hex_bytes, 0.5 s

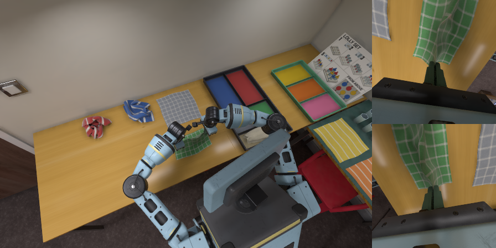R 163 1040 493, -3 100 2, -44 -3 90, 2. L -16 1041 406, -3 100 3, 44 4 -90, 2. Base. Camera 1943, 4 89 46, 100 -4 0

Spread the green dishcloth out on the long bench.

9848C36FE72386447CFFF71E9E36CF8E079C472FFF800800800
